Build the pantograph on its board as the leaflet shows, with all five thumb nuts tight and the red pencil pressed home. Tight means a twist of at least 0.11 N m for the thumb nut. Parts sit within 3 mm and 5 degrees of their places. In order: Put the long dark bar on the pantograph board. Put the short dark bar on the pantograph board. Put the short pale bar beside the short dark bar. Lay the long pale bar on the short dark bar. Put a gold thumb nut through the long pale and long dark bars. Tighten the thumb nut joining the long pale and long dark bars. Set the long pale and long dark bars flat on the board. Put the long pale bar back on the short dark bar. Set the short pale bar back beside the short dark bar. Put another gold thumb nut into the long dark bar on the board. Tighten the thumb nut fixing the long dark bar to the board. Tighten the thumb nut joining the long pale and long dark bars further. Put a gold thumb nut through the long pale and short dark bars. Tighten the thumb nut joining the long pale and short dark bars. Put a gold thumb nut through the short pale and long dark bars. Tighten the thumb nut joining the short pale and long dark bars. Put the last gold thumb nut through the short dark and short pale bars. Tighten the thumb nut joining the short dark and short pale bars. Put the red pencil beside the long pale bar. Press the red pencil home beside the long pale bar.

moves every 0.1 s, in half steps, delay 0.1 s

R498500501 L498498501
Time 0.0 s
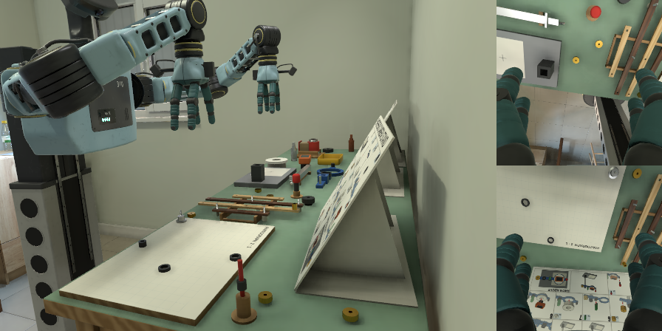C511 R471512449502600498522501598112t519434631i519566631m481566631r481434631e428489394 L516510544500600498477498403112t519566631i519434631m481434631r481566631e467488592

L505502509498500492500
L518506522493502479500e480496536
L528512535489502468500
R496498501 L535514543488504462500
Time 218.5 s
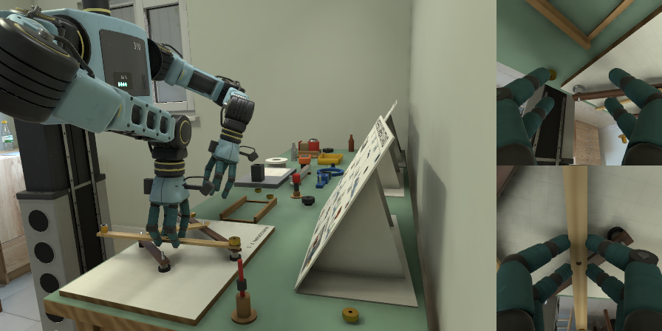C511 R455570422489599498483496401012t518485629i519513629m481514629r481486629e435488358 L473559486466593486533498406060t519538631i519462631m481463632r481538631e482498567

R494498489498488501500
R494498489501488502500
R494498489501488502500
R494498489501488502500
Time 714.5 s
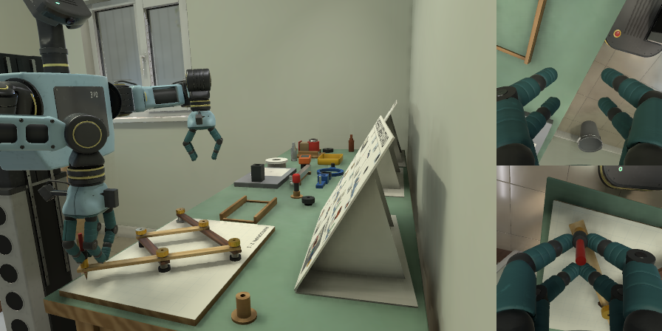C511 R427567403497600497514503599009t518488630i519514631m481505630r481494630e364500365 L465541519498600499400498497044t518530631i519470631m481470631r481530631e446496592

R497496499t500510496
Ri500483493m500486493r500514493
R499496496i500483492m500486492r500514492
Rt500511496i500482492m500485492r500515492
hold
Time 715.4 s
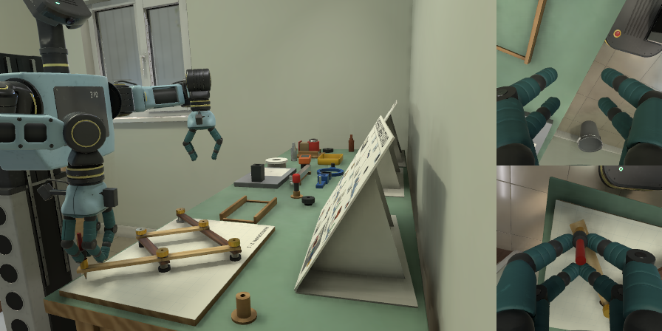C511 R427566402497600497514503599009t518489630i519513631m481505630r481494630e363500365 L465541519498600499400498497044t518530631i519470631m481470631r481530631e446496592

Rt500512495i500479490m500483490r500518490
R498498501m500482490
R498496501t500513494i500478489m500482489r500518489
R498494501m500481489r500519489
R498494501t500514494i500477489
Ri500477488m500480488r500520488
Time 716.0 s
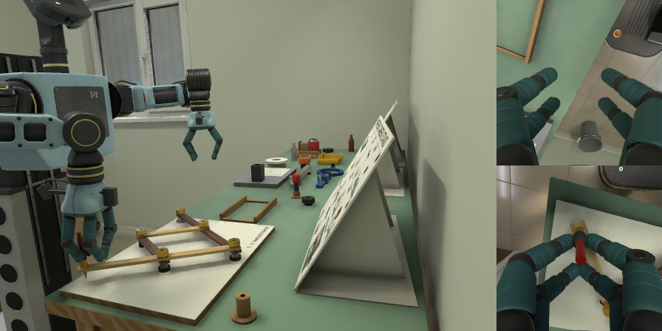C511 R427566402497600497514503599008t518489630i519513631m481505630r481495630e363500365 L465541519498600499400498497044t518530631i519470631m481470631r481530631e446496592

Ri500476488
hold
Rt500515493i500475487m500479487r500521487
hold
hold
R498496501
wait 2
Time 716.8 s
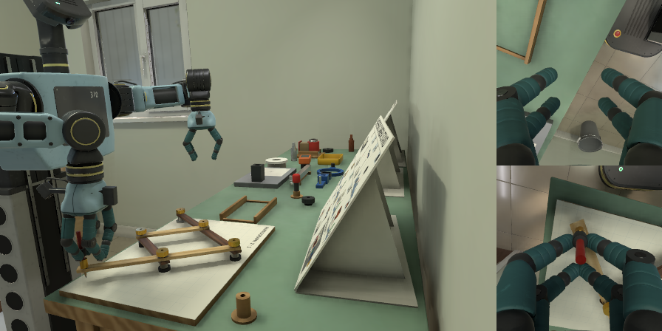C511 R427565402497600497514503599008t518489630i519513631m481505630r481495630e363500365 L465541519498600499400498497044t518530631i519470631m481470631r481530631e446496592

R499496503
hold
hold
hold
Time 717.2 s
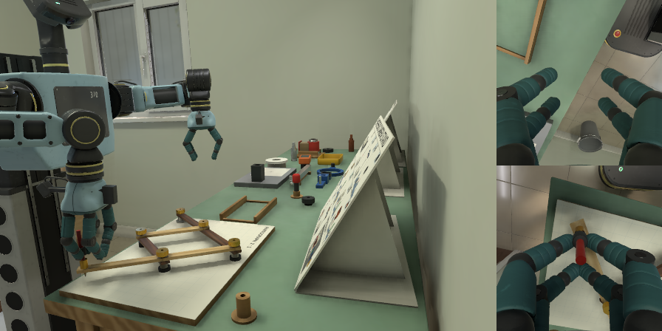C511 R427565402497600497514503599008t518489630i519513631m481505630r481495630e363500365 L465541519498600499400498497044t518530631i519470631m481470631r481530631e446496592

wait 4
R498494501 L498500492500484500500t500499500i500501500m500501500r500499500
R498488501 L498500482500468500500
R497482499 L499500471500456500500t500495499i500508499m500508499r500492499
R498478501 L501502464500452500500t500498500i500503500m500502500r500497500
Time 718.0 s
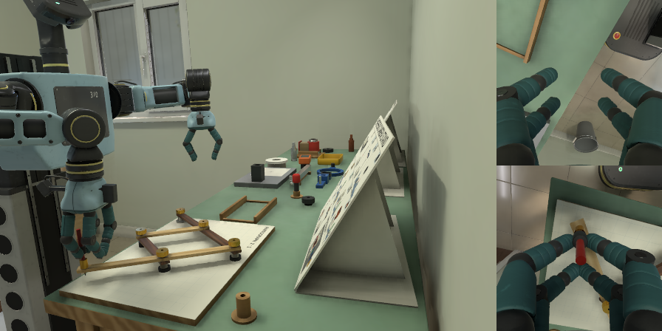C511 R427564402497600497514503599008t518489630i519513631m481505630r481495630e363500365 L465542518498600498401498490044t518530631i519470631m481470631r481530631e446496591

R498474501 L501502458499452498500t500494499i500508499m500508499r500492499
R498472501 L498502454499452498500t500500501i500501500m500500501r500499500
R496470501 L499502450499452498500i500499500r500501500e526492456
R496470501 L498504448500452500500t500500501i500498500m500499500r500502500
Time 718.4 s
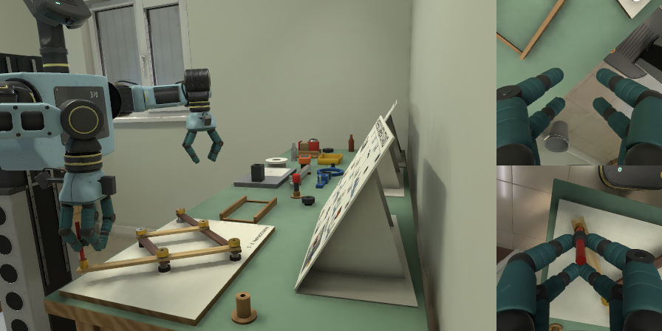C511 R427560402497600497514503599008t518489630i519513631m481505630r481495630e362499365 L465542511498600498407498463032t518525631i519476631m481476631r481524631e451496585

R499472503 L499506446500452500500t500499500
R501476502 L499508444500452500500t500498499i500501500m500501500r500499500
R501484502 L500510441497452499500t500495498i500506499m500507499r500494499
L501510439497452499500t500498499i500502500m500502500r500498500
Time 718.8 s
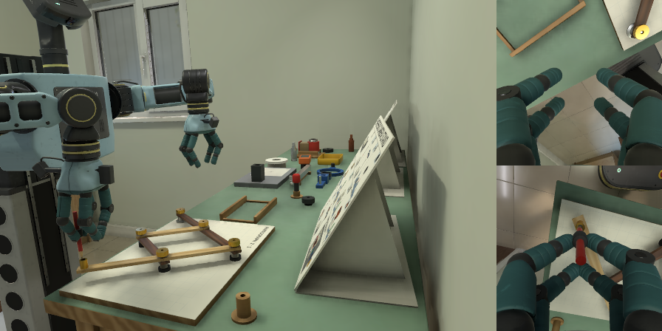C511 R427556402497600497514503599008t518489630i519513631m481505630r481495630e362499365 L465543502499600499421498438034t518525631i519475631m481475631r481525631e455495576

L501510437497452499500t500495499i500507498m500507498r500493498
L497510434499452498500t500502501i500499501m500499501r500501501
L497512432499452498500t500496500i500507499m500507499r500493499
L497514432499452498500t500502501i500498501m500498501r500502501
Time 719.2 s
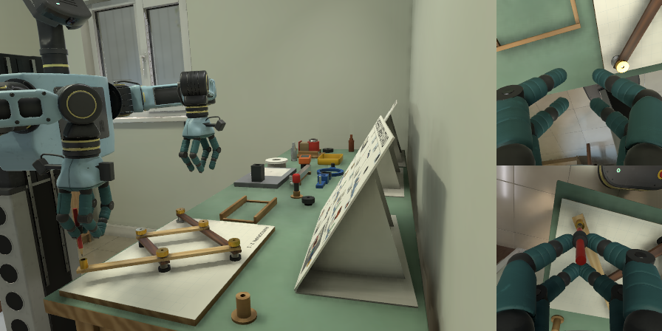C511 R427555402497600497514503599008t518489630i519513631m481505630r481495630e362499365 L465545493499600498439498421025t518521630i519480630m481480630r481520630e459495566

L501514432497452499500t500495499i500507498m500507498r500493498
L502514434497452499500t500501501i500498501m500499501r500502501
L502516434497452499500t500496499i500506499m500506499r500494499
L500516435499452498500t500501500i500498501m500498501r500502501
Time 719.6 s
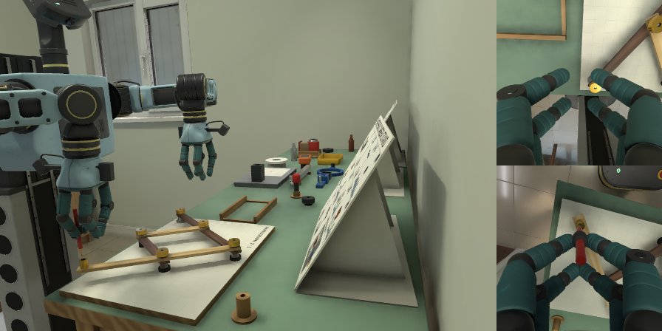C511 R427555402497600497514503599008t518489630i519513631m481505630r481495630e362499365 L465547479500600498467498406021t518519631i519483630m481484630r481517630e461496554

L500518435499452498500t500495499i500506499m500506499r500494499
L501518437499452498500t500499501i500499501m500498501r500501501
Ri499475486 L499518439497452499500t500496499i500506498m500506498r500494498
Ri499475486 L499518444497452499500t500501501i500498501m500498501r500502501
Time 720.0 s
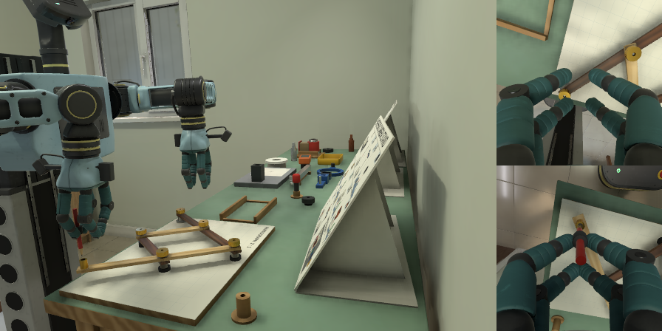C511 R427555402497600497514503599008t518489630i519513631m481505630r481495630e362499365 L466550469501600499491499400016t518517630i519485630m481486630r481515630e461497543

Ri499475487 L499520446497452499500t500497499i500504499m500505499r500496499
L497522446497452499500t500499501i500498502m500498502r500502502
Ri499475487 L498524448499452498500t500496499i500506499m500506499r500495499
Ri499475487 L499524452499452498500t500499501i500499501m500498501r500501501
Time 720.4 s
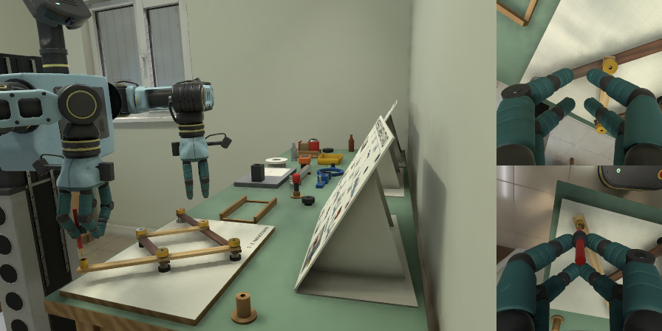C511 R427555402497600497514503599008t518489630i519513631m481505630r481495630e362499365 L466554458502600499523499403012t518515630i519487630m481488630r481513630e459499533

Ri499475487 L500526456499452498500t500497499i500505498m500505498r500494498
Ri499475487 L502526460497452499500t500497501i500503501m500503501r500497501
Ri499475487 L499526465497452499500t500496501
Ri499475487 L499526471497456499500i500502501m500502501r500498501
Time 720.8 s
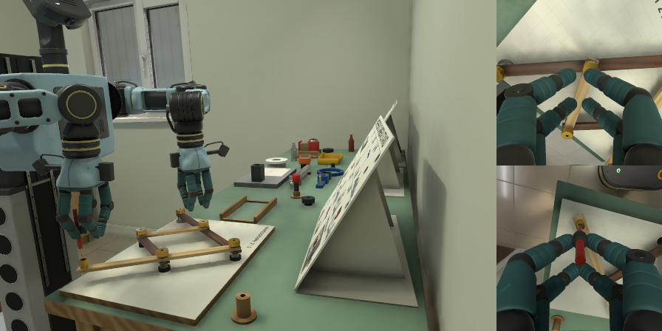C511 R427555402497600497514503599008t518489630i519513631m481505630r481495630e362499365 L466559449502600500549499413006t518512630i519490630m481491630r481510630e457501524

Ri499475487 L498518482500468500500t500495500i500504501m500504501r500496501
Ri499475487 Lt500494499i500504500m500504500r500496500
Ri499475487 L499502498t500498499i500501499m500502499r500499499
Ri499475487 Lt500494497i500509496m500509496r500491496
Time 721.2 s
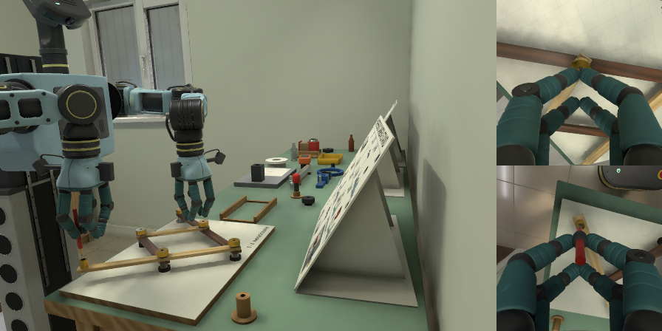C511 R427555402497600497514503599008t518489630i519513631m481505630r481495630e363499365 L466562445502600500566499425000t518507631i519493631m481493632r481508631e454503519

Ri498475487 Lt500488494i500517491m500518490r500483491
Ri498475487 Lt500483491i500525486m500525485r500475486
Ri498475487 L499498503496500501500i500525486r500475486
Ri498475487 L499500504491500505500m500524485
Ri498475487 L501500504487500511500i500524485
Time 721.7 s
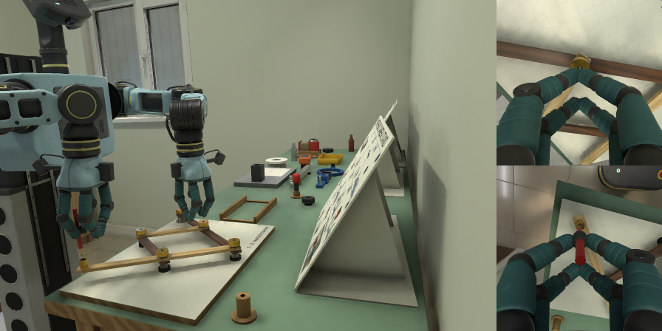C511 R427555402497600497514503599008t518489630i519513631m481505630r481495630e362499365 L466562444502600499567498425000t518505630i519494631m481495631r481506631e454503519

Ri498475487 L501502504485500513500i500524485r500476485
Ri498475487 L501502504486500515500
Ri498475487 L499502504484500516500
Ri498475487 L499504504487500513500
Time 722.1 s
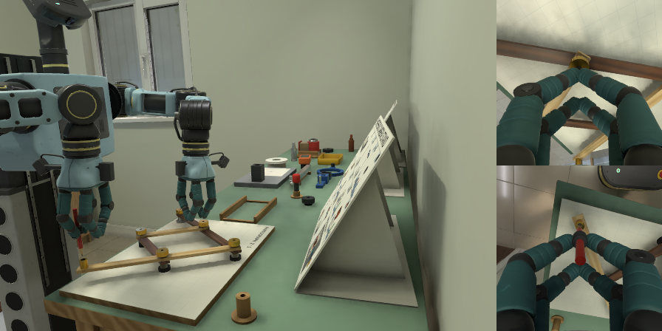C511 R427555402497600497514503599008t518489630i519513631m481505630r481495630e362499365 L466563444494599491567497426000t518505630i519495631m481495631r481506631e456505523

Ri498475487 L499508503
Ri498475487 L497508503
Ri498475487 L496506501
Ri498475487
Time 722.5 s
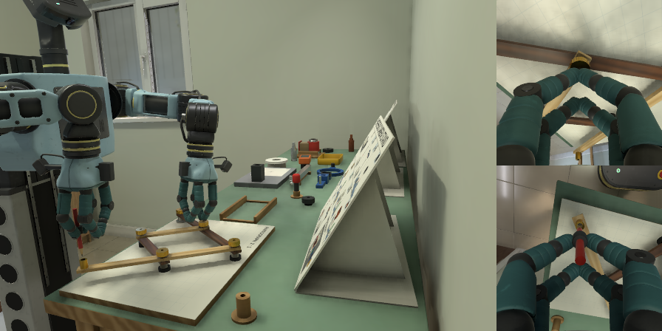C511 R427555402497600497514503599008t518489630i519513631m481505630r481495630e362499365 L466564444490599487567497426000t518505630i519495631m481495631r481506631e457507526

Ri498475487
Ri498475487 L499500503
Ri498475487
Ri498475487
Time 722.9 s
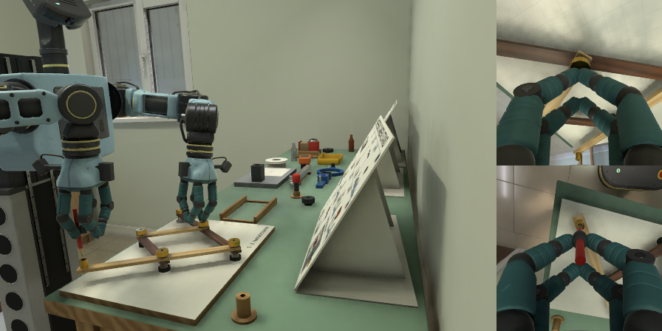C511 R427555402497600497514503599008t518489630i519513631m481505630r481495630e362499365 L466564444490599487567497426000t518505630i519495631m481495631r481506631e457507526

Ri498475487 L499502503
Ri498475487 L499504503
Ri498475487 L499506503
Ri498475487 L499508503
Ri498475487
Ri498475487
Ri498475487
Ri498475487
Ri498475487
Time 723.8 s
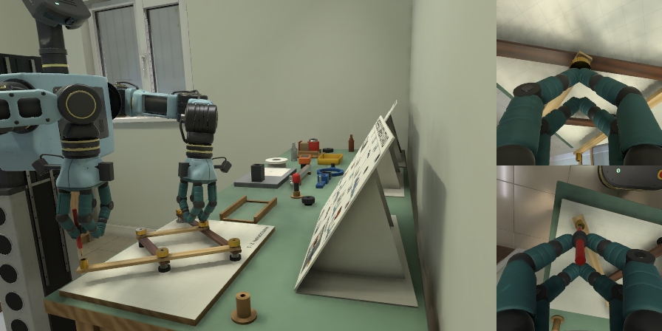C511 R427555402497600497514503599008t518489630i519513631m481505630r481495630e363499365 L466564444491599487567497426000t518505630i519495630m481495631r481506631e457507526

Ri498475487
Rt501515493i498475487
Ri498475487 L499510503
Ri498475486 L499512503
Ri498475486
Ri498475487 L499514503
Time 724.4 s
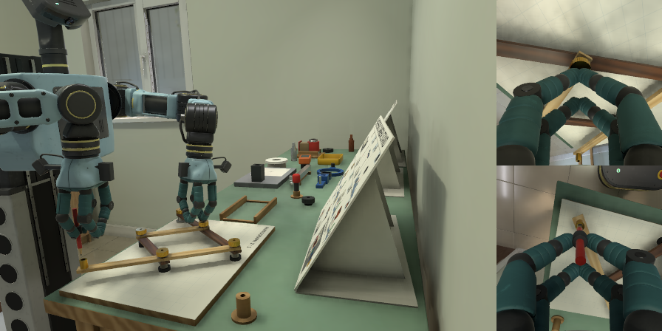C511 R427555402497600497514503599008t519489630i519513630m481505630r481495630e363499365 L466564444491599487567497426000t518505630i519495630m481495631r481506631e457507526

Ri498475487
Ri498475487
Ri498475487
Ri498475487
Ri498475487
Ri498475487
R501500502i498475487
R503502501501500497500i498475487
R504504501503500497500i498475487
R504506501503500497500i499475487
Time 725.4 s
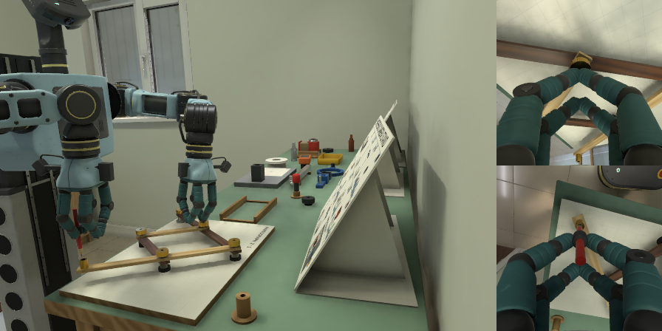C511 R427555402497600498514503599008t519489630i519513630m481505630r481495630e363499365 L466564444491599487567496426000t518505630i519495630m481495631r481506631e457507525

R503510501t499515493i499475487
R500514500i499475486
R500516500i499475486
R500516500i499475487
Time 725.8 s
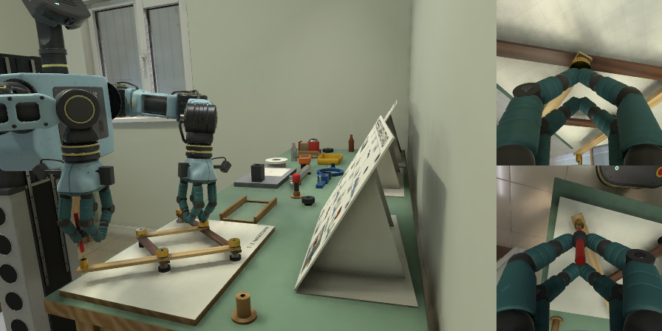C511 R427557402498600499514501599008t518489630i519513630m481505630r481495630e362499365 L466564444491599487567496426000t518505630i519495630m481495631r481506631e457507525

Ri499475487
R498506501i499475487
Ri499475487
Ri499475486
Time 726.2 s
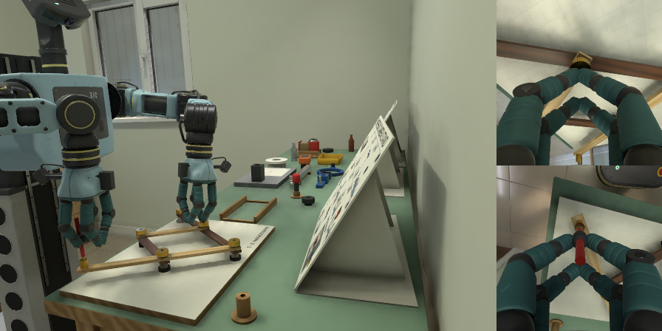C511 R427559402498600499514501599008t518489630i519513630m481505630r481495630e362499365 L466564444491599487567496426000t518505630i519495630m481495631r481506631e457507525

Ri499475486
Ri499475487
Ri499475487
Ri499475487
R503500503i499475486
Ri499475486
Ri499475487
Ri498475487
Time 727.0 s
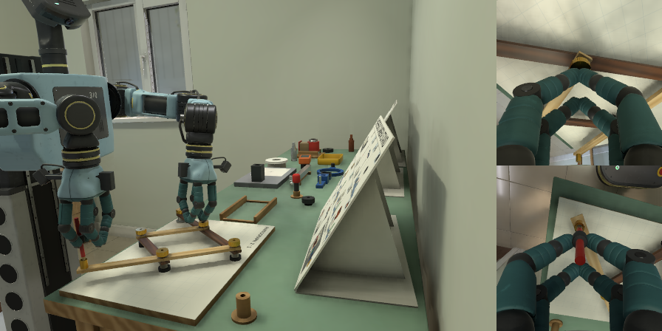C511 R427559402498600499514501599008t518489630i519513630m481505630r481495630e362499365 L466564444491599487567496426000t518505630i519495630m481495631r481506631e457507525

Ri498475486
Ri498475486
Ri498475487
R500502500i498475487
R500510500i498475486
R498516501i498475486
R499520503i498475486
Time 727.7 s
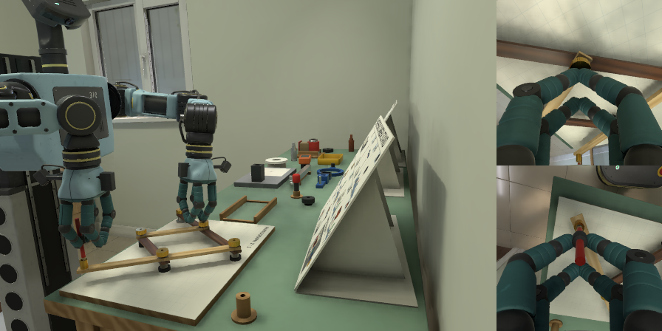C511 R428559402498600499514501599008t518489630i519513630m481505630r481495630e362499365 L466564444491599487567496426000t518505630i519495630m481495631r481506631e457507525

R501520502i498475487
R500520500i498475487
R500520500i498475486
R501516502i498475486
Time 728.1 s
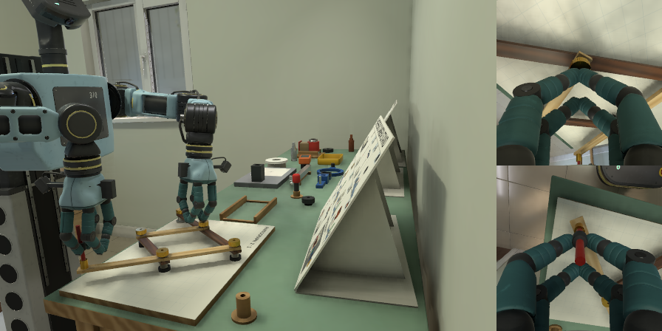C511 R427563402498600499514501599008t518489630i519513630m481505630r481495630e362500365 L466564444491599487567496426000t518505630i519495630m481495631r481506631e457507525

R501512502i498475486
R501508502i498475487
R501506502i498475487
Ri498475486
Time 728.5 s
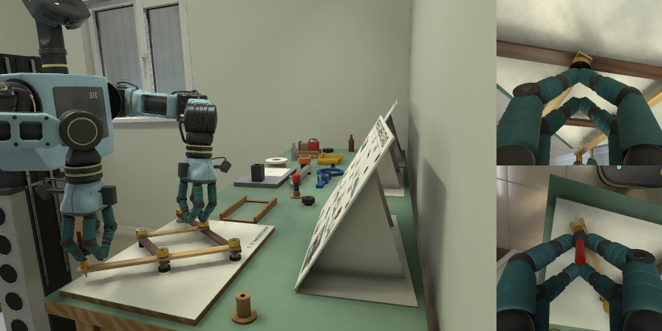C511 R427565402498600499514501599008t518489630i519513630m481505630r481495630e362500365 L466564444491599487567496426000t518505630i519495630m481495631r481506631e457507525

Ri498475486
Ri498475486
Ri498475487
Ri498475487
Rt501518491i498471483m500475483r500525483
R501502502t501524486i498462474m500466474r500533474
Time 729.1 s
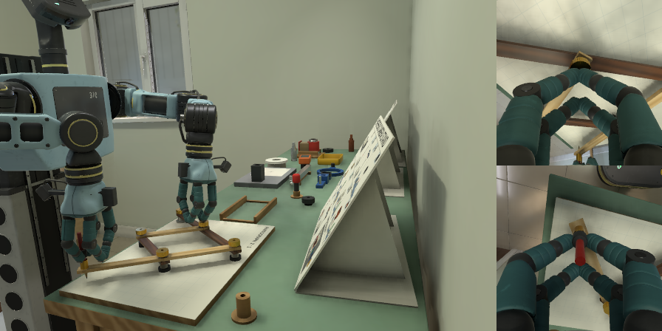C511 R428566402498600499514501599008t518489630i519513630m481505630r481495630e362500365 L466564444491599487567496426000t518505630i519495630m481495631r481506631e457507525

Rt500525485i498461472m500465472r500534472
R501504502i498461471r500534472
R501504502i499461471
Ri499461471
